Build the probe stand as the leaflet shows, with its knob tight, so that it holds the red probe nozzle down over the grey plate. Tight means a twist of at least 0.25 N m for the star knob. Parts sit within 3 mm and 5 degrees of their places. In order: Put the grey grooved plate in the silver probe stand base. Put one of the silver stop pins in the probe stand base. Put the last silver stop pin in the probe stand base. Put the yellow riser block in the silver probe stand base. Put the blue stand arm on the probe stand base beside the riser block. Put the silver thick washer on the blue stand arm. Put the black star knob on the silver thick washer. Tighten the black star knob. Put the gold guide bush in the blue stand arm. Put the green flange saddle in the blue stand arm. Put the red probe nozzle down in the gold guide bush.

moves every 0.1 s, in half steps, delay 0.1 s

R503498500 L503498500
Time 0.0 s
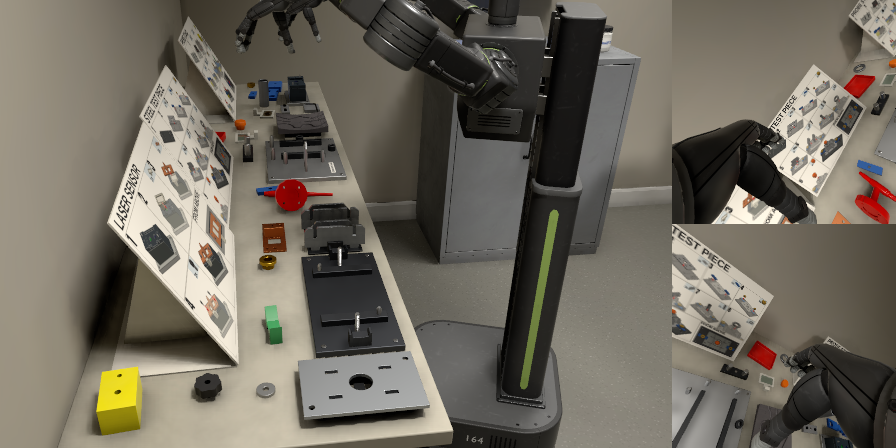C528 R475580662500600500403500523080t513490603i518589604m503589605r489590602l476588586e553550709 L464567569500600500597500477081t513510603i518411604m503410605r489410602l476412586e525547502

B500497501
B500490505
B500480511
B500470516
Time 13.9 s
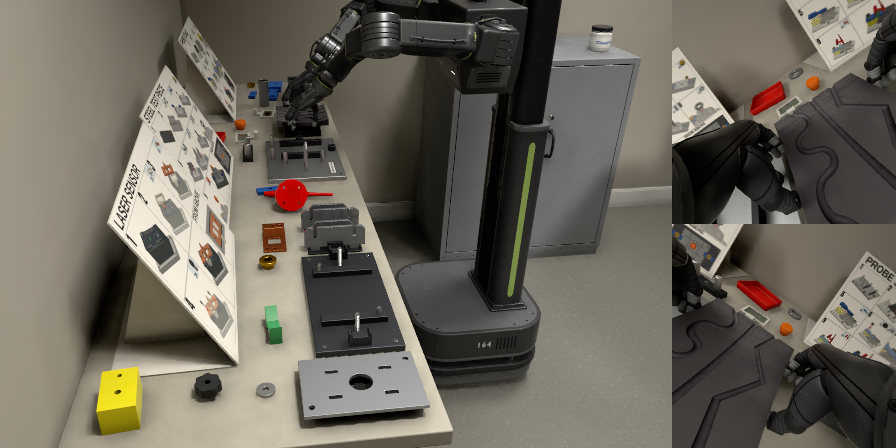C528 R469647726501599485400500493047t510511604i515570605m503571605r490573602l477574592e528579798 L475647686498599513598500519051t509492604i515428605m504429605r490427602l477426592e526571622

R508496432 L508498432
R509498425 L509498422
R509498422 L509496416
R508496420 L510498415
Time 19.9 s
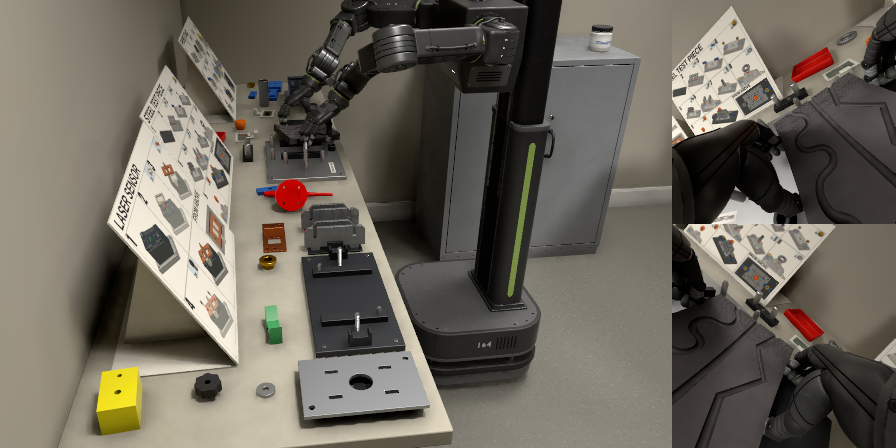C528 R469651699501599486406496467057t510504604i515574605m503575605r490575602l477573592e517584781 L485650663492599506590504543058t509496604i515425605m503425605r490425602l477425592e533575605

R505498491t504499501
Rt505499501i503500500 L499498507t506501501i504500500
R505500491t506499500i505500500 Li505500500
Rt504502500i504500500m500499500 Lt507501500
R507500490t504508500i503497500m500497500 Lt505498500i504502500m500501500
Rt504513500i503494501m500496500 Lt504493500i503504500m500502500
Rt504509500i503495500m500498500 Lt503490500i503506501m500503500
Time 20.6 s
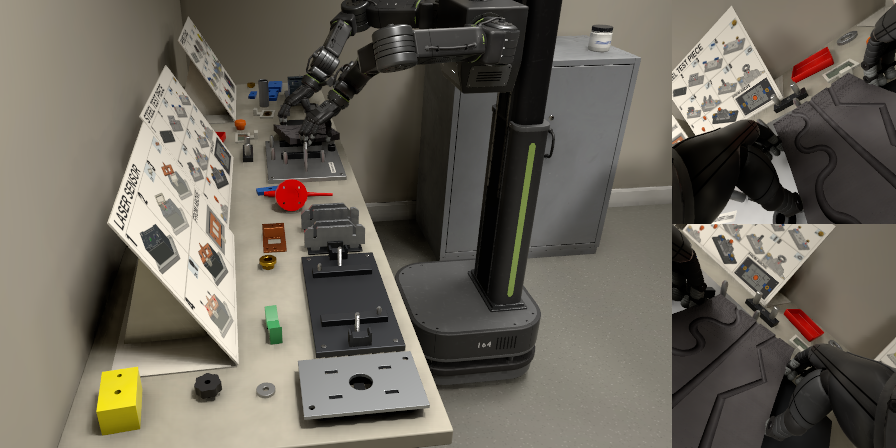C528 R469652699501599486405496468056t509506604i515575605m503574605r490575602l477574592e517585781 L485650663492600506590504544058t510496604i515425605m503425605r490425602l477425592e533575606

Rt504504500 Lt503493500i503504501m500502500
Rt504498500i503497500m500501500 Lt504497500i503503501
Rt504497500i503498500m500502500 Lt504500500i503502500m500499500
Rt504497501i503499501 Lt504502500
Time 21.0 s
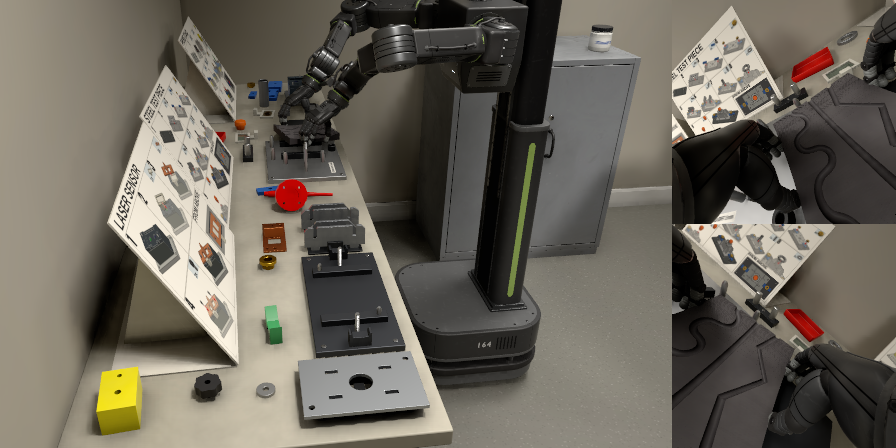C528 R469652699501599486405496468050t509510604i514574605m503572605r490575602l477574592e517585780 L484650663492599506590504544052t509491604i514426605m503427605r490425602l477425592e533575606

Rt504497501 Li503501500
Rt504497501i504499501 Lt504502500m500499500
R507498493t504496500i504499500m500501500
R507496493 L500498506503502500500
R507494493503496500500i504500500 Lt504502501
R507490493504496498500 L500496506506502500500i504500501
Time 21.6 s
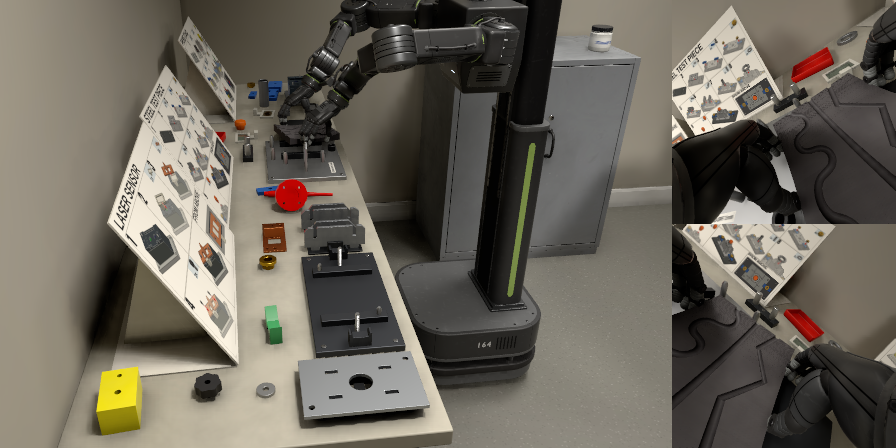C528 R469651699501599486405496468053t508508604i514574605m503574605r490575602l477575592e517585780 L484650663492599506590504544054t508493604i514426605m503426605r490425602l477425592e533575606

R507488490507498498500 L500494506507502498500
R505488491506498497500 L499492504507502498500
R507488490506498497500 L499492504507502498500
R505490491 L499494504506502500500
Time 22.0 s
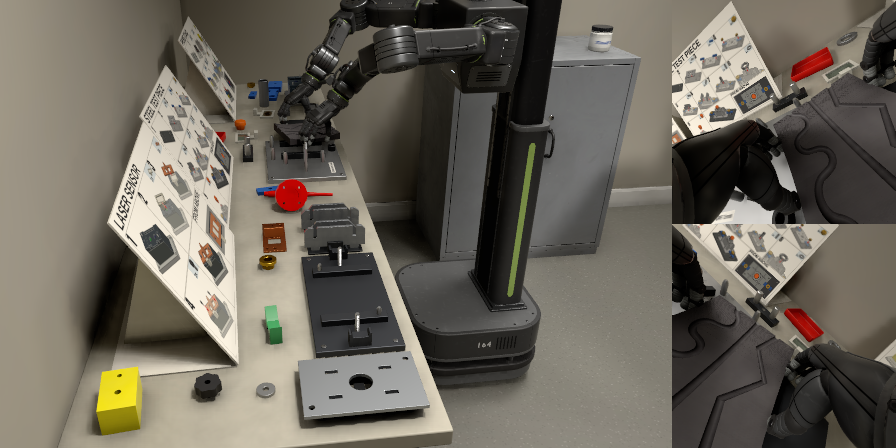C528 R469650699502599489405498468053t508508604i514574605m503574605r490575602l477575592e516583779 L485650663493599509590502544055t508493604i514426605m503426605r490425602l477425592e533575604

hold
R507494490 L500496506503504500500
R507496490500498500500 L500496503
R509496487500500500500 L499496499
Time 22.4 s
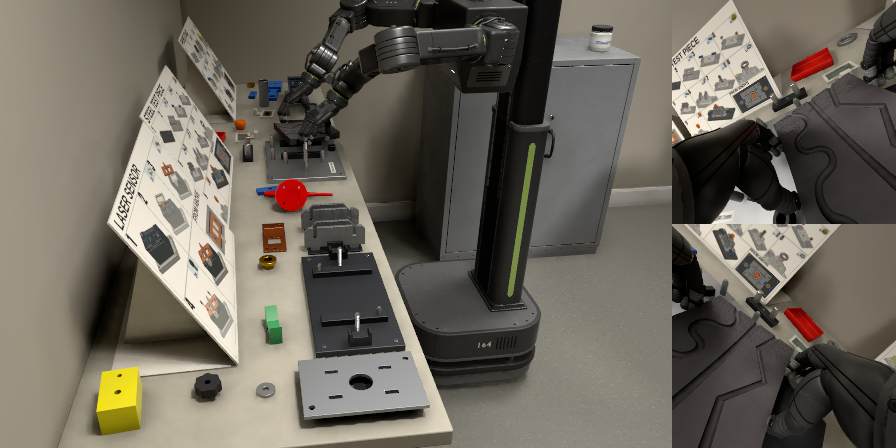C528 R469649699503600491405500468053t508508604i514574605m503574605r490575602l477575592e516582779 L484650663494599512590500544055t508493604i514426606m503426605r490425602l477425592e534575603

R509498484 L498496496501506501500t504502500
R509498481500502500500 L495496493
R509498478500502500500 L495496490501508501500
R509498478500504500500 L494498489501508501500
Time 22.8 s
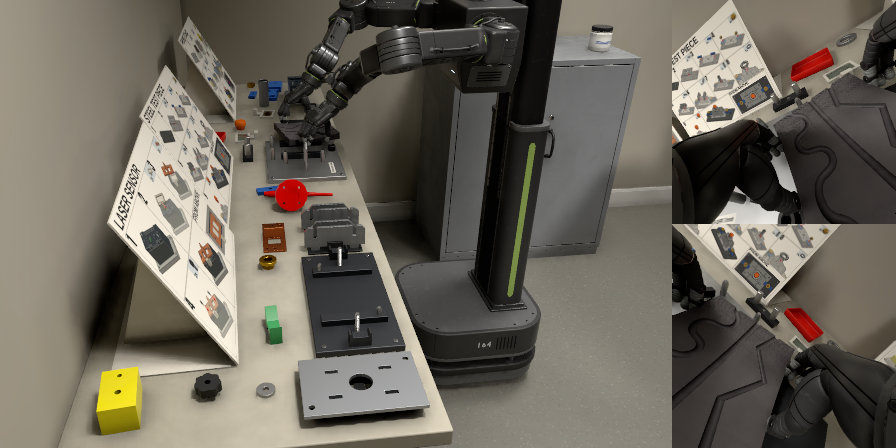C528 R470649697503600492405500470053t508508604i514574605m503574605r490575602l477575592e515582777 L484650661494599512591500542055t508493604i514426606m503426605r490425602l477425592e535575602

R510498477 L495498487501508501500
R510498477500504500500 L495496487500508500500
R510498477 L495496487500508500500
R509498478497504500500 L497496489500508500500
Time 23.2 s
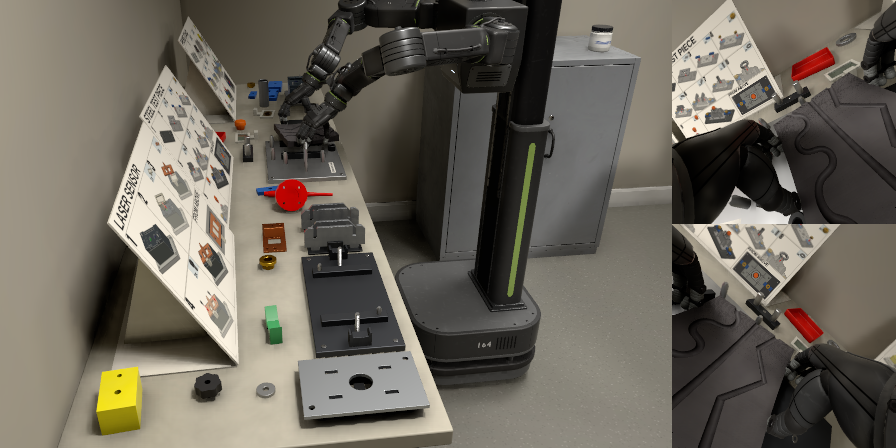C528 R470649695502600492404500473054t508508604i514574605m503574605r490575602l477575592e514583775 L483650658495599512592500539055t508494604i514426606m503426605r490425602l477425592e537575599

R509498478497502500500 L497496489501508501500
R509498478497504500500 L497496489501508501500
R509496478500504500500 L495496490501508501500
R509496478500504500500 L494496489500508500500
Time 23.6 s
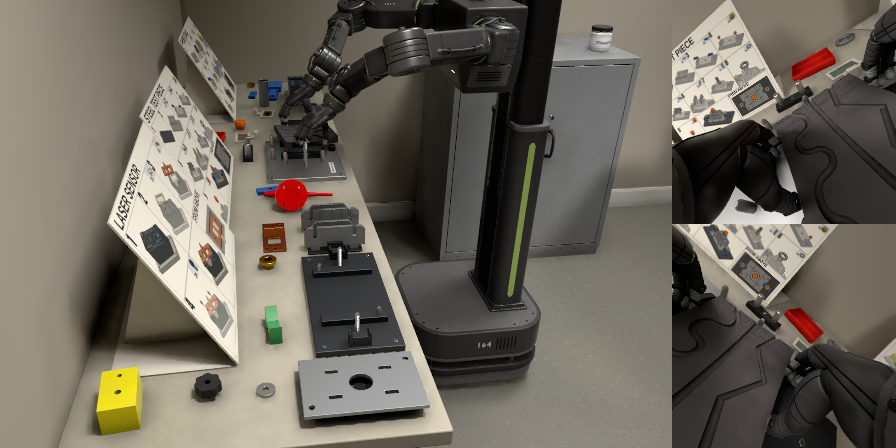C528 R471649692502600491403500476054t509508604i514574605m503574605r490575602l477575592e514583773 L482650655495599513593500536055t508494604i514426606m503426605r490425602l477425592e539575597

R509496476 L495496487500508500500e507492493
R509498476499502501500 L495496487500508500500
R510498477499504501500 L497496489501508501500
R509498478e495498476 L495496490501508501500
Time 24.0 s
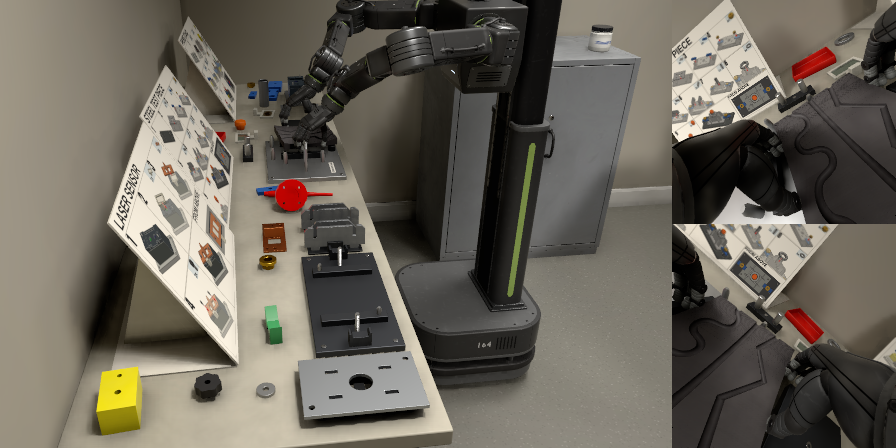C528 R471649690502600492402500479054t509508604i514574605m503574605r490575602l477575592e513584770 L482650653496599513594499533055t508494604i514426606m503426605r490425602l477425592e540574595

R509498478499504499500 L495496490501508501500
R509498476499504499500 L497498489500508500500
R509500476 L497500489500508500500
R507498477499502501500 L497498489500508500500
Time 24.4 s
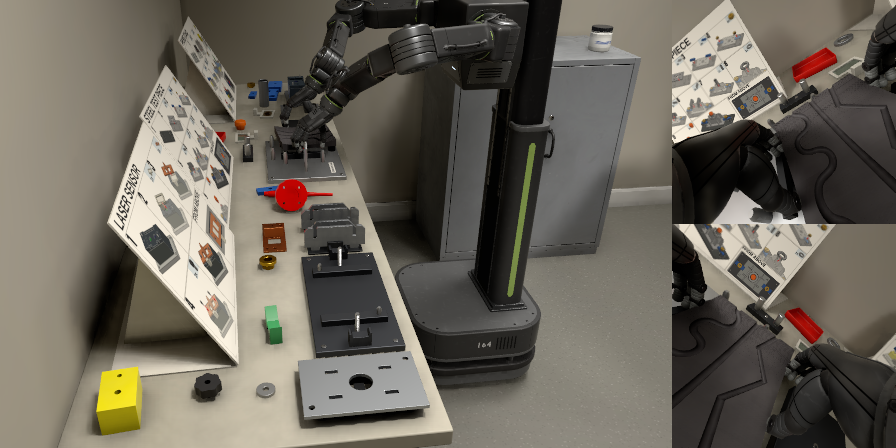C528 R472649687502600492401500483054t509508604i514574605m503574605r490575602l477575592e512583767 L481650650496599513595500530055t508494604i514426606m503427605r490425602l477425592e542573593

R509498478499502501500 L495498490501508501500
R509498478500504500500 L495498490501508501500
R509496478499504499500 L495496490501508501500
R509496478499504499500 L495496490500510500500
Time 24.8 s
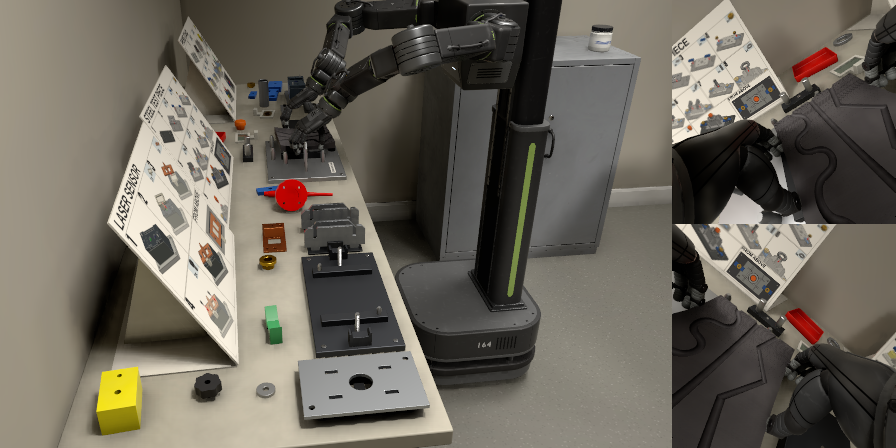C528 R472649685501600492401500486054t509507604i514574605m503574605r490575602l477575592e511584764 L480650647497599513596500527055t508494604i514426606m503427605r490425602l477425592e543573591

R509496478 L495496490
R509498478499502501500 L497496492500508500500
R507498477499504501500 L497496492501508501500
R508498480 L497496492501508501500
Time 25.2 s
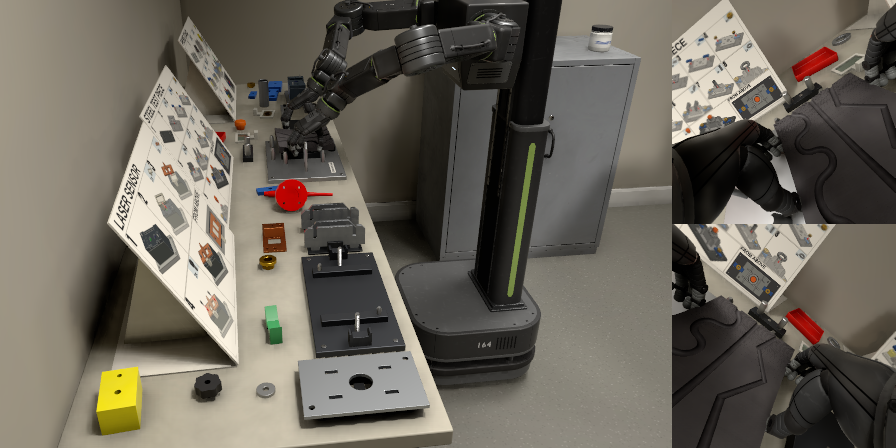C528 R473649682501600491401500489054t509507604i514574605m503574605r490575602l477575592e511584761 L479650644497599513597500523055t508494604i514426606m503426605r490425602l477425592e545573590

R508498480499502499500 L497496494
R508498483 L497496497500506500500
R506498487499500499500 L499496501
hold
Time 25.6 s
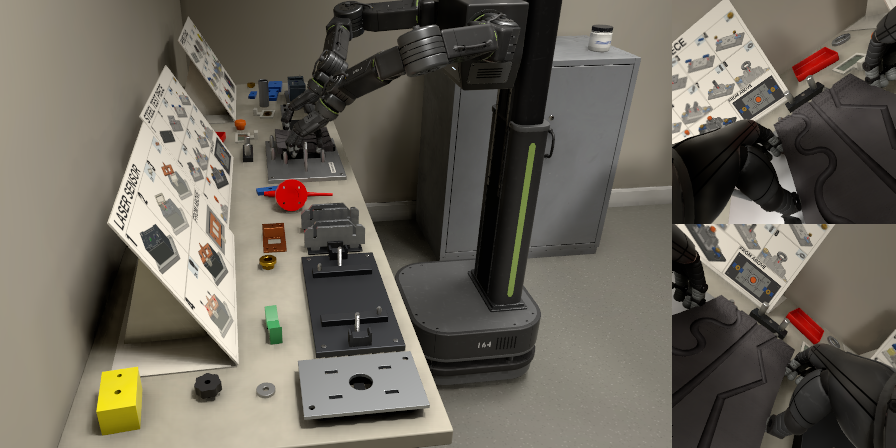C528 R473649680501600491400500492054t509507604i514575605m503574605r490575602l477575592e510585759 L478650641498599513598500521055t508494604i514426606m503426605r490425602l477425592e546573588

hold
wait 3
L502500507
R503500494 L500502508
R503502494 L500502508
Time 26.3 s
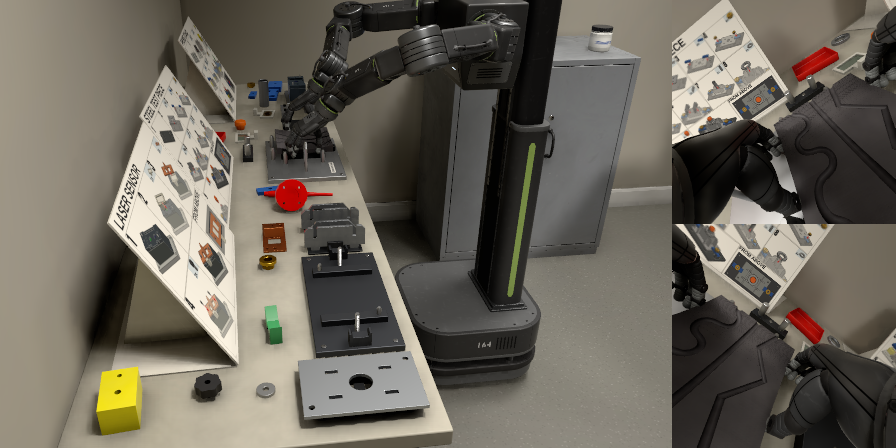C528 R473649680501600491400500492054t509507604i514575605m503574605r490575602l477575592e510585758 L478650641498599513598500520055t508494604i514426606m503426605r490425602l477425592e547572588

R503504494 L498502509
R503504494 L499502507
L499504507
R503502494 L500504508
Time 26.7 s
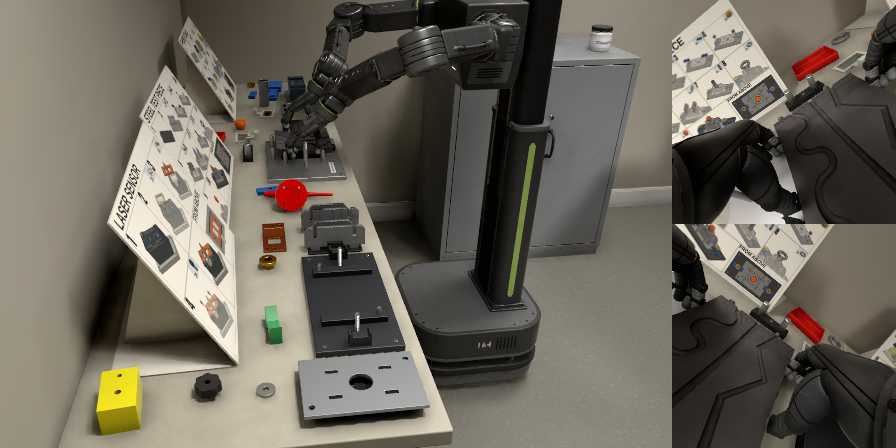C528 R473650680501600491400500492054t509507604i514574605m503574605r490575602l477575592e510586758 L478651641498599513598500520055t508494604i514426606m503428605r490425602l477425592e546573588

R504502493
R504502493 L500502508
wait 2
R504500496 L500502506
R503500497 L501502501
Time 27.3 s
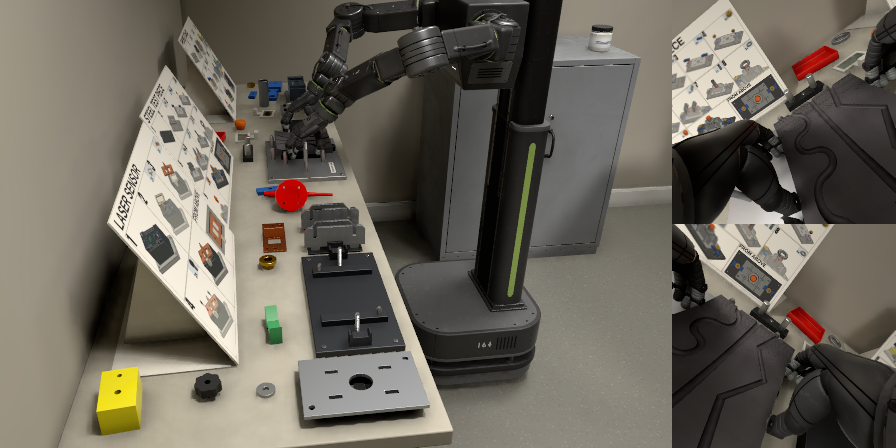C528 R473650680501600491400500492055t509507604i514574605m503574605r490575602l477575592e510586758 L478651641497599513598500520055t508494604i514426606m503428605r490425602l477425592e546573588

R503500500 L501502499
R503500500 L501500496
L501494496
L501484496500502500500
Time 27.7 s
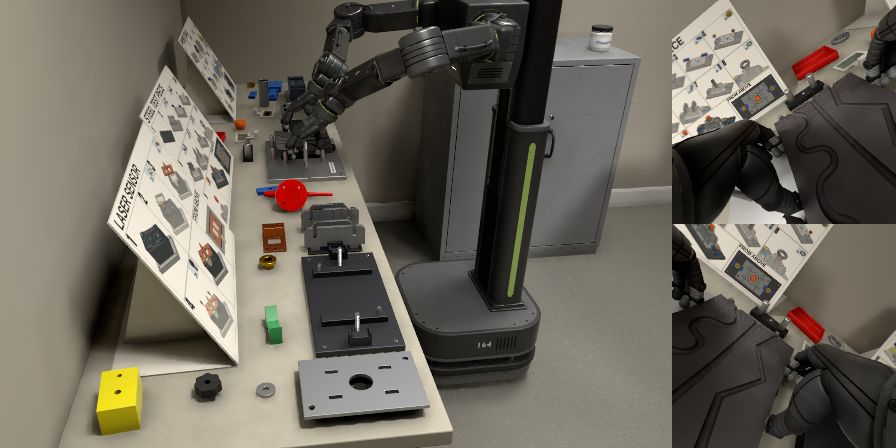C528 R473650680501600491400500492055t510507604i515574605m503574605r490575602l477575592e511586758 L478651641497599513598500520055t510494604i516426606m504429605r490425602l477425592e547573588

L501462499
R504500498 L500440500
L502428504e511458497
L503422506m500499500
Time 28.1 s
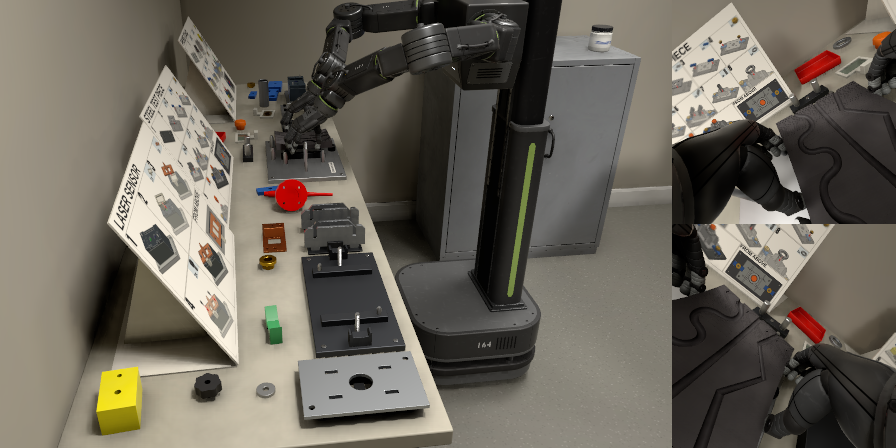C528 R473651680501600491400500492056t512506604i516574605m503574605r490575602l477575592e511586758 L478645640498599513598500519056t511495604i517426606m503426605r490425602l477425592e548571587

L502424504
L503426503
L503430500t501501500
Rt500498500 L503434500
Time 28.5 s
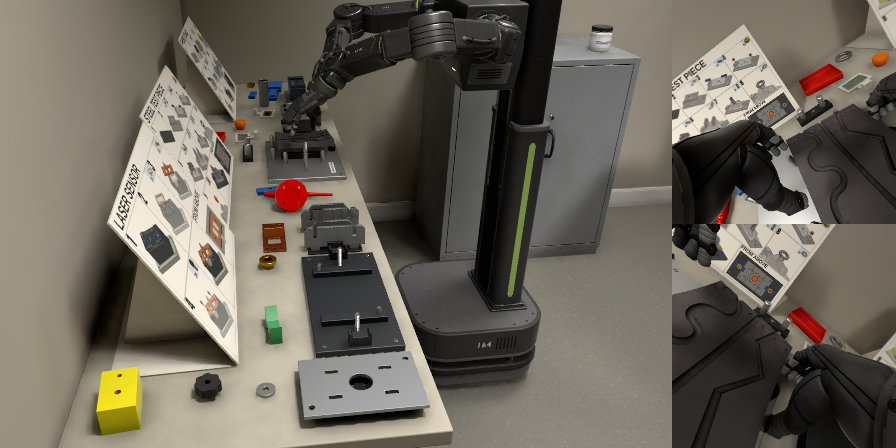C528 R473651680501600491400500491056t512506604i518574605m503574605r490575602l477575592e510586758 L478633640497599513598500519057t512495604i518426606m503426605r490425602l477425592e551565586

L501452501
hold
L501490501
hold
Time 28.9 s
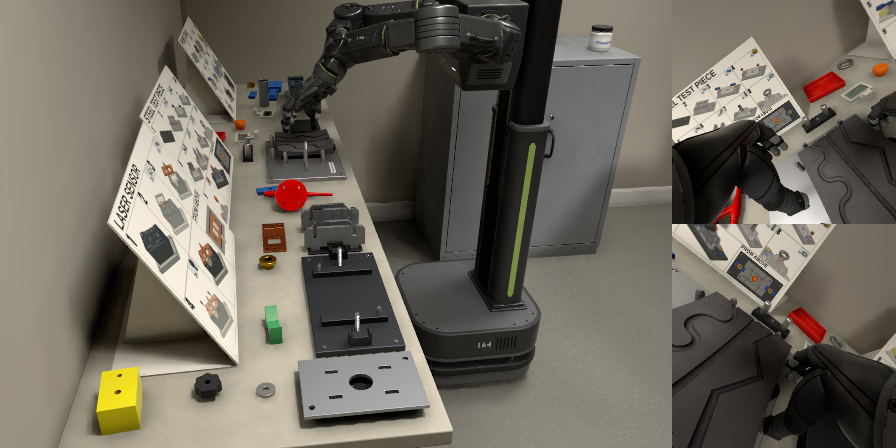C528 R473651680501600491400500491057t512504605i518574605m503574605r490575602l477575592e510586758 L478626640498599513598500519057t513496604i518426606m503426605r490425602l477425592e553561585

hold
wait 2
R502498504 L502498504e496494504
hold
hold
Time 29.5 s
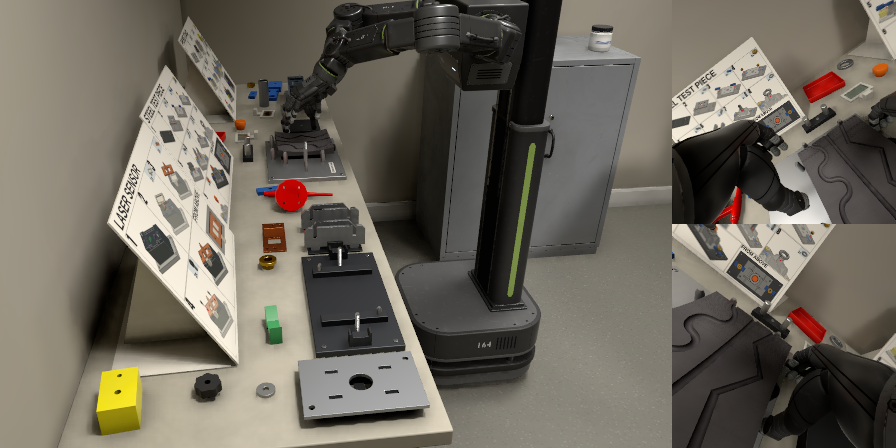C528 R473651680501600491400500491058t512504605i518574605m503574605r490575602l477575592e510586759 L478625640498599514598500519057t513496604i518426606m503426605r490425602l477425592e553561585

hold
hold
R501498499
hold
R501500496
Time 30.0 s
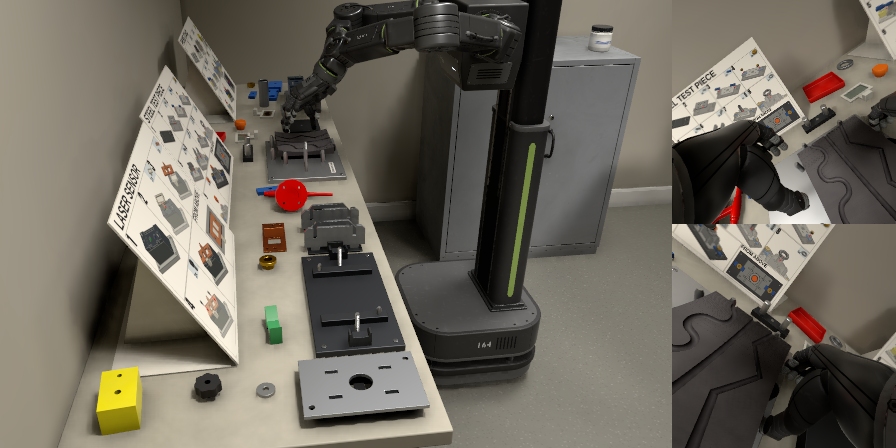C528 R473651680501600491400500491058t512504605i518574605m503574605r490575602l477575592e511586759 L478625640498599513598500519057t513496604i518426606m503426605r490425602l477425592e552560586

R501500496
R501500496
R500498494
R500498494
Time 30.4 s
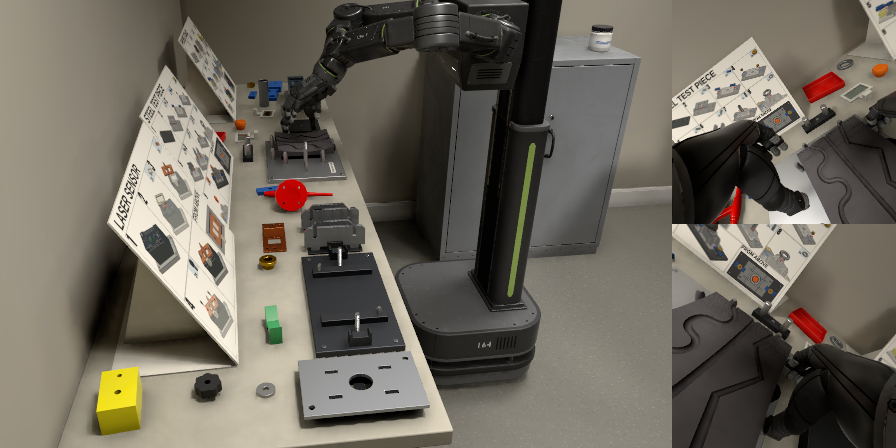C528 R473651679501600491400500491058t512504604i518574605m503574605r490575602l477575592e510586758 L478625640498599513598500519057t513496604i518426606m503426605r490425602l477425592e552560586

R500498494
R500498494
Rt501500500
R500498497
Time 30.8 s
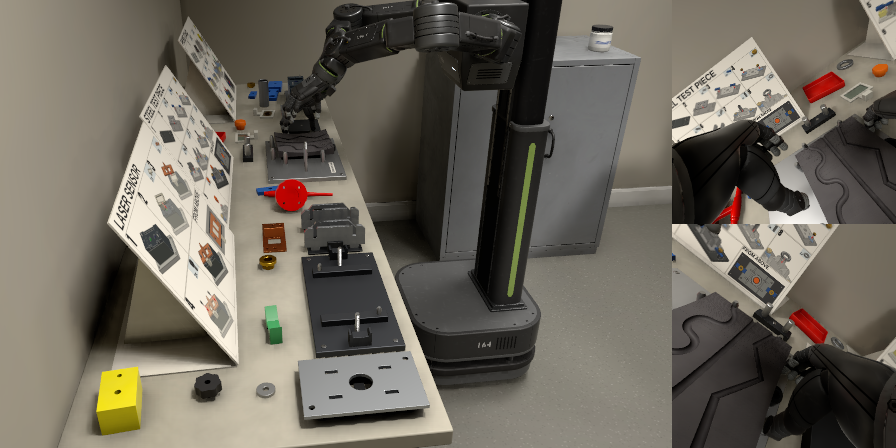C528 R472651678501600491400501491058t512504604i518574605m503574605r490575602l477575592e510587757 L478625640498599513598500519057t513496604i518426606m503426605r490425602l477425592e552560586

R500500494
Ri500501500
R500498492t502501500
hold
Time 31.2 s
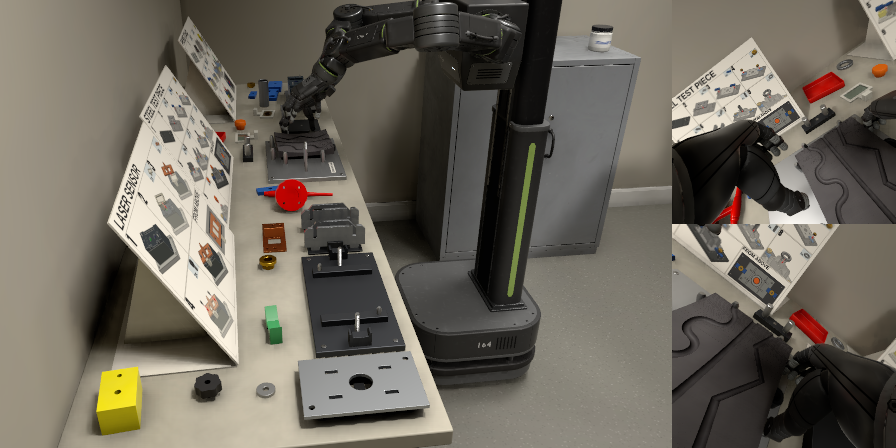C528 R472651677501600491400500491058t511503604i517573605m503574605r490575602l477575592e510587756 L478625640498599513598500519057t513496604i518426606m503426605r490425602l477425592e552560586

R501498501t503502500i501502500
Rt504502500
Ri502502500
R503498500t503501500
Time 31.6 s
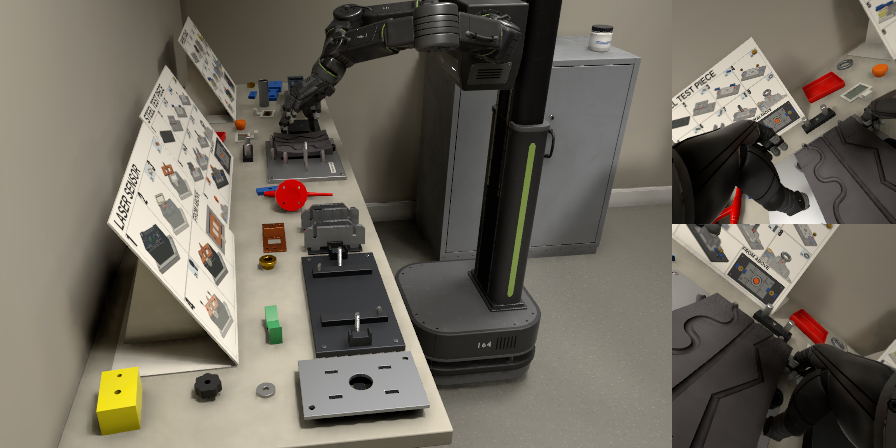C528 R472651677501600491400500491057t512504604i517574605m503574605r490575602l477575592e510587756 L478625640498599513598500519057t513496604i518426606m503426605r490425602l477425592e552560586

Rt503501501
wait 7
R503498497500502500500t503500500
R503498497500504500500i502501500
R503498497500506500500
R503498497499506501500
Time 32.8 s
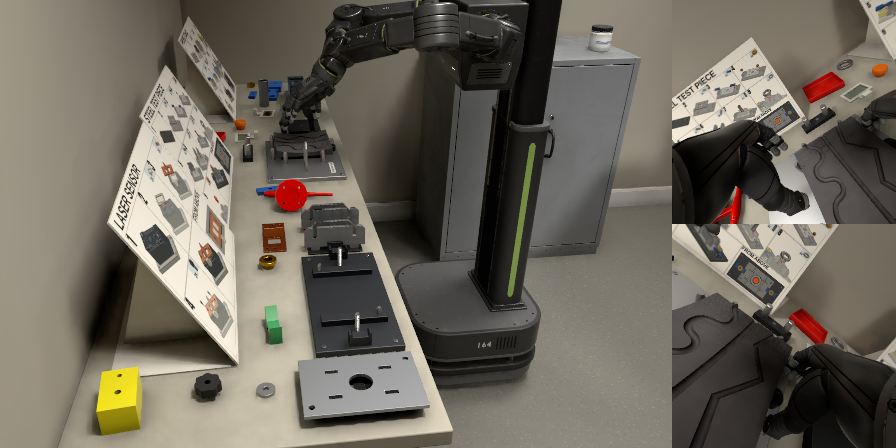C528 R472651677501600491400501492058t513504605i518575605m503574605r490575602l477575592e510587756 L478625640498599513598500519057t513496604i518426606m503426605r490425602l477425592e552560586

R503498497500506503500t503501499
R503500497501506501500
R501500496500506500500i500502500
R500498497500506500500
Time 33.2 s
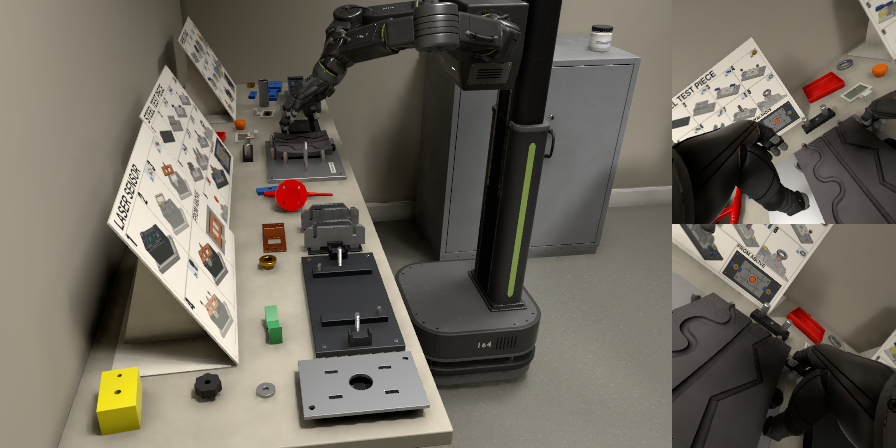C528 R472651677500600491400500496058t512504604i519575605m503574605r490575602l477575592e510587755 L478625640498599513598500519057t513496604i518426606m503426605r490425602l477425592e552560586

hold
R501498499t504501501i500501500
hold
Rt505501501
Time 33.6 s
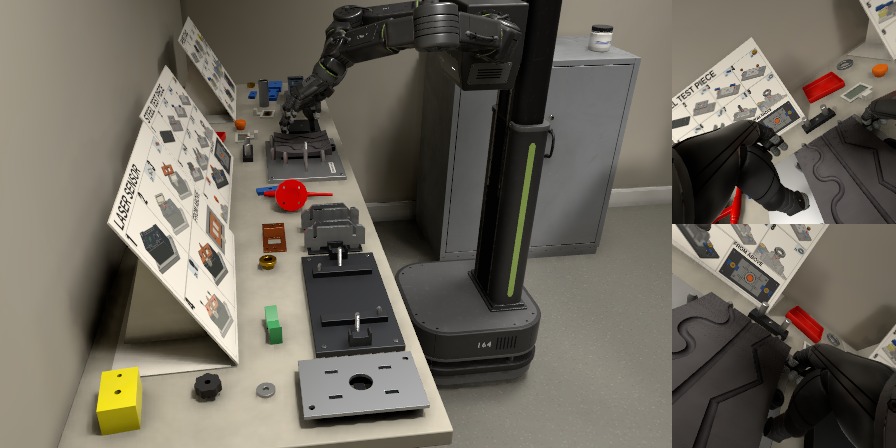C528 R472651677500600491400500498059t511503604i518576605m503574605r490575602l477575592e510587754 L478625640498599513598500519057t513496604i518426606m503426605r490425602l477425592e552560586

Ri500499500
hold
Rt506502500i499499500
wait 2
R501496501t507502501 L504496496500504500500
R500490506 L505494488500508500500
R496472507 L508492480499514501500
R492452506t503503500i500498500m500499500r500499500l499500500 L509490473499518501500
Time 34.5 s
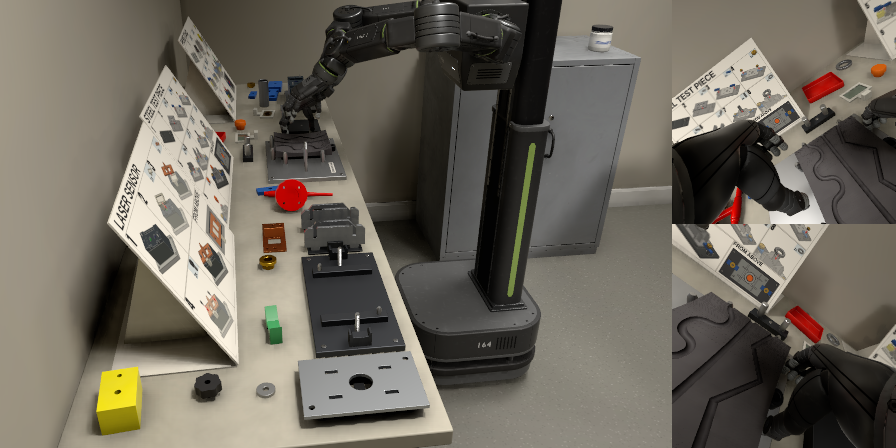C528 R472650677500600491400500498058t513504605i517575605m503574605r490575602l477575592e510587755 L478625640498599513598500517057t513496604i518426606m503426605r490425602l477425592e553560585

R479440500500500500500t500506500i500497500m500498500l499500500 L511490467499522501500
R463442490503498500500t499515499i500492500m500495500r500496500l500497500 L511488467497524500500
R442458480506494500500t499528495i500485499m500491499l500498500e495476463 L511488467497524500500
R428474469507492501500t498499500i500499500m500498500r500498500l500501499 L510488466497522500500e529502483
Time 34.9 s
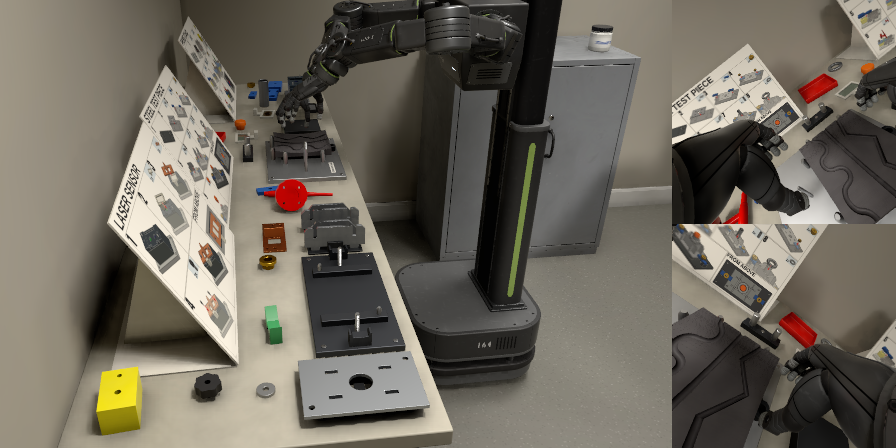C528 R468642677500600491400500498049t514510605i517572605m503572605r490573602l477573592e510583755 L479624635499599513600500506057t513496604i518426606m503426605r490425602l477425592e558561581

R419482464507492501500t499495500i500499500m500499500r500496500l500499499 L510490466499522501500
R415482463506492503500t499490501i501500500m500497500r500493500l500495499 L510488466499522501500
R415486463506490503500m500495500l499497499 L511490467499522499500
R418488463507490504500t500502500i500498500m500498500r500498500l499505498 L510488468499524499500
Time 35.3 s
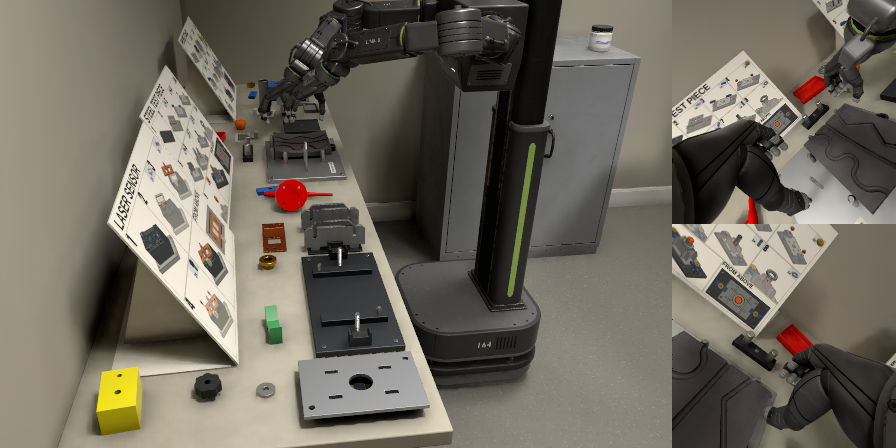C528 R455639672501600496400501493040t513514604i517566605m503568605r490568602l478568594e509581745 L481622629500599512600501493057t513496604i518426606m503426605r490425602l477425592e564561578

R426496465506492503500t500500501r500497500l499502499 L510488468497524500500
R436506472504494504500t500507500i500496500m500499500l500498499 L510488468499524501500
R449520478t500501500i500498500l500499500 L510488468499522501500
R461530486t500506499i500497500l500497500 L511488467497522500500
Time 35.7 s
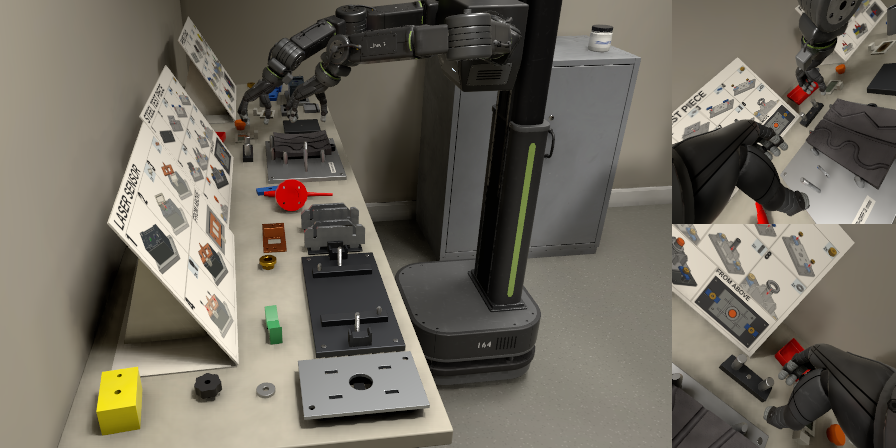C528 R442638666501600500401501488036t513516605i518564605m503565605r490564602l477568592e512584729 L482621623502599510598500479057t513496604i518426606m503426605r490425602l477425592e568563575

R474538493t500498500i500501500m500498500 L511488467497522500500
R486538498 L511486467497524500500
R496536502i500501500 L510488468497524500500e511504494
R503534503 L511488470497522500500
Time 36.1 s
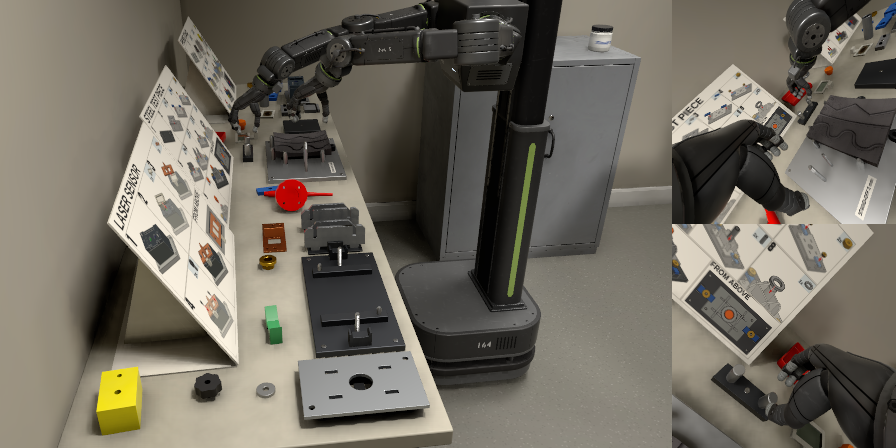C528 R436643663501600500401500487032t513518604i518562605m503563605r490563602l477565592e517589717 L484619617503600509594500466057t513496604i518426606m503426605r490425602l477425592e572565573

R506528505 L510490474499520499500
R507522507 L508492480500514500500
R507512507 L505494488500510500500
hold
